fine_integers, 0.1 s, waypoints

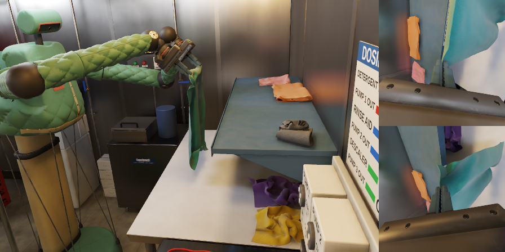R 899 -103 1406, 69 16 -70, -68 -16 -71, 2. L 880 117 1407, 72 -4 -70, -70 4 -72, 2. Base. Camera 1308 -1340 1646, -30 89 -34, 95 30 -8
89938,-10339,140604,-19151,15176,-6358,184,87958,11719,140684,-17092,18054,-7667,191,0,0,0

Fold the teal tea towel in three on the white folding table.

92250,-10514,140727,-18992,15220,-6427,0,90302,11729,141165,-16993,17995,-7649,234,-89,4,-2
